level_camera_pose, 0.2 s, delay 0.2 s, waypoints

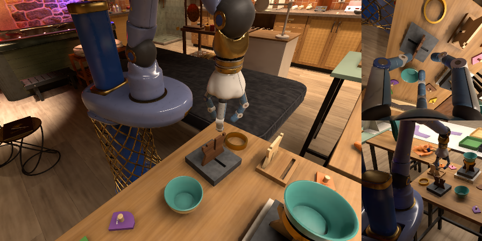R 99 304 419, 1 100 8, 65 5 -76, 44, tips 0 -31 146, 26 15 147, -26 15 147. Base. Camera 488, -3 59 81, 100 5 0
R525576355501600508565505424044t500500500i500500500m500500500 B500500500

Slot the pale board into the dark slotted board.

R535575353516597520568504426044m500500499
